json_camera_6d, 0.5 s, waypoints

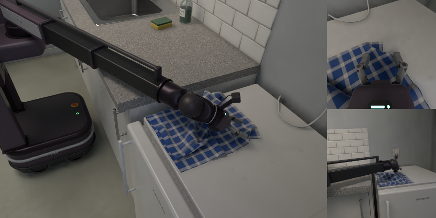R 252 63 816, 88 38 29, -2 63 -78, 53. Camera 1473, 3 -75 -66
{"arm": {"position": [0.252, 0.063, 0.816], "rotation": [0.479, -0.677, -0.559, -0.022, 0.627, -0.779], "gripper": 0.053}}

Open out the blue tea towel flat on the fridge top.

{"arm": {"position": [0.305, 0.074, 0.840], "rotation": [0.552, -0.456, -0.698, -0.390, 0.599, -0.700], "gripper": 0.007}}
